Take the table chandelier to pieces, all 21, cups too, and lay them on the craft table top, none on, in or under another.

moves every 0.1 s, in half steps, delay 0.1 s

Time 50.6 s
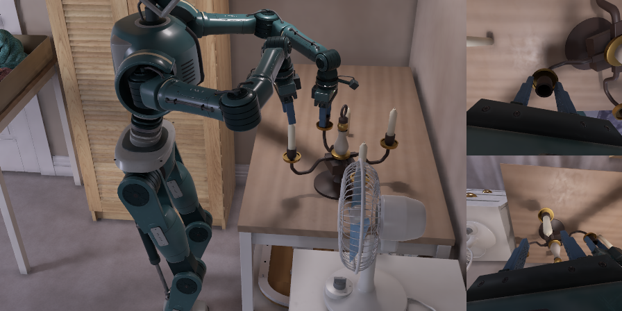C533 R533711625517598501485502599063e499664554 L567744675500600499449499414042e521680734

L500500500500518500500
hold
hold
hold
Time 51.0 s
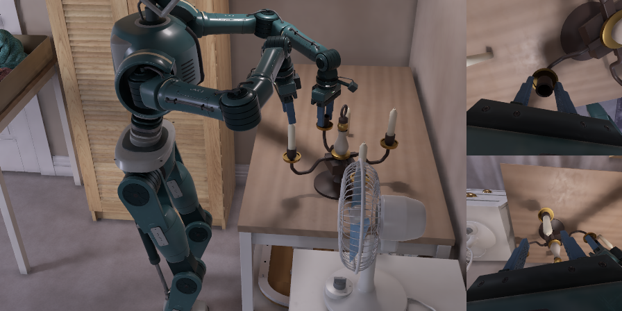C533 R533711625518598501485502599063e499664554 L567744675500600499439500421042e521680734

L500500500500500500496
hold
L500500500500500500496
L500500500500500500496
hold
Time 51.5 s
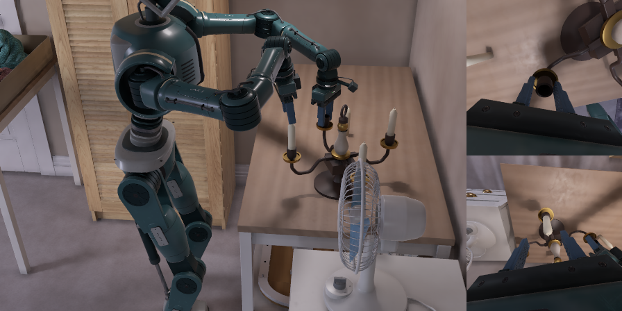C533 R533711625518598501485502599063e499664554 L567744675500600499439500421034e521680734

L500500500500500500496
hold
L500500500500500500496
hold
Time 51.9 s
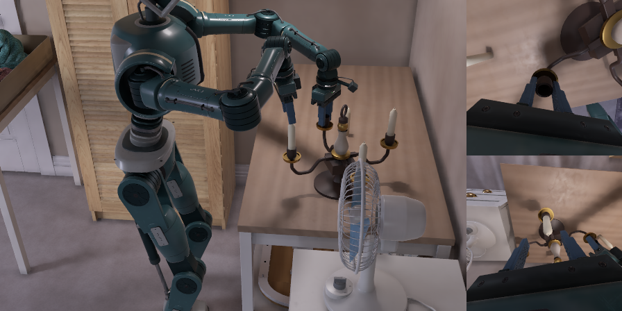C533 R533711625518598501485502599063e499664554 L567744675500600499439499421030e521680734

hold
hold
L500500500500500500506
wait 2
L500498500
L502496499
hold
L500496500
L500496500
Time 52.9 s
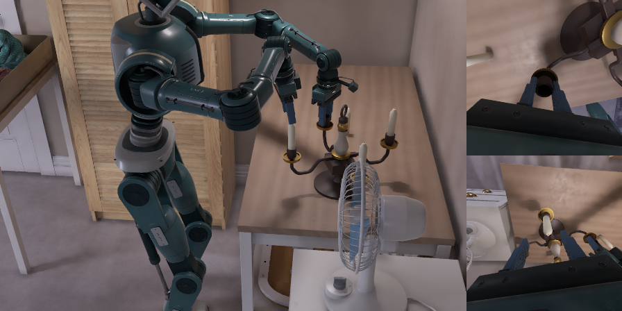C533 R533711625517598501485502599063e499664554 L567744675500600499439499421029e521680733

hold
L500496500499496498500
L500498500499482498500
L500498500500464500500
L500498500500440500500
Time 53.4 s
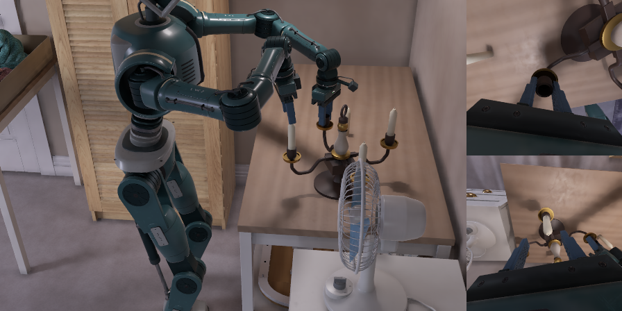C533 R533711625518598501485502599063e499664554 L567744675501600499446500416029e521681733

L501500502500420500500
L499500502500406500500e499498502
L499500502500398500500e500496500
L499498502502394499500e500498500
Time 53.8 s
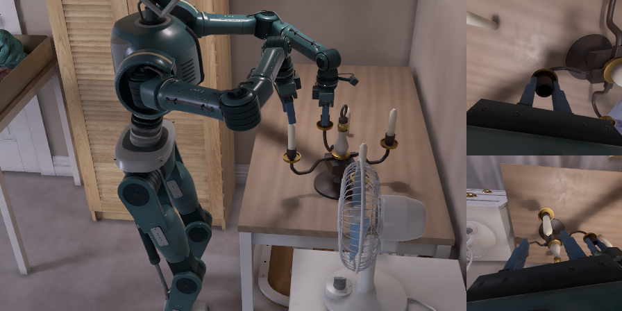C533 R533711625517598501485502599063e499664554 L567744675501600499494499400029e521681734

L499498502502394499500e501502498
L501498502502394501500e501502498
L501500502502396501500e501502496
L501500502502396501500e501504496
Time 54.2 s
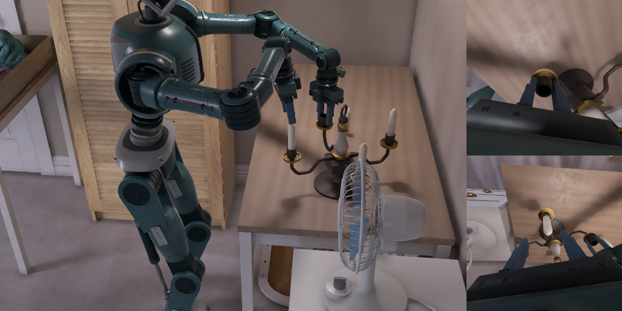C533 R533711625517598501485502599063e499664554 L566743675501600499572499431030e521682734

L499500502502394501500e499502498
L499500502502396499500e500504500
L499498502502396499500e501502498
L500498500502394499500e499504498
